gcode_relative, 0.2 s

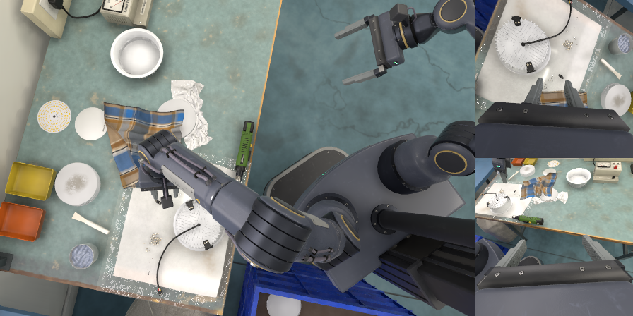R 406 -76 1027, 33 68 -66, 89 -46 -4, 110. L 387 484 898, -26 34 -90, 48 86 19, 42. Camera 280 327 1743, 9 -7 -99, -56 -83 0

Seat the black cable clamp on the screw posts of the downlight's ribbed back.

T1 G91 G1 X-0.1 Y0.3 Z0.1
T2 G91 G1 X10.4 Y13.7 Z-8.4 A-4.6 B2.1 C-14.0 S41.9
